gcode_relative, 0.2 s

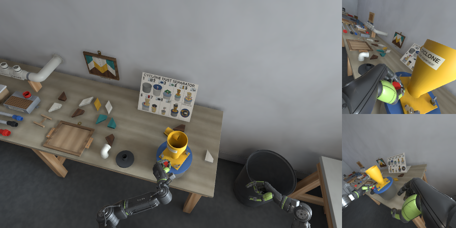R 387 -380 302, 1 89 -46, 100 -1 1, 24, tips 15 20 125, 15 74 126, 6 43 74, -10 40 66, -21 39 60. L 579 21 200, 70 -50 -50, -61 -79 -7, 0, tips 18 -37 122, 18 -50 124, 7 -46 60, -10 -43 56, -22 -42 51. Base. Camera 81 88 1314, 60 -7 -80, -1 -100 7

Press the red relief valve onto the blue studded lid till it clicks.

T1 G91 G1 X0.0 Y0.5 Z0.2 A0.0 B0.0 C0.0 S23.4
T2 G91 G1 X-0.5 Y-1.7 Z-3.0
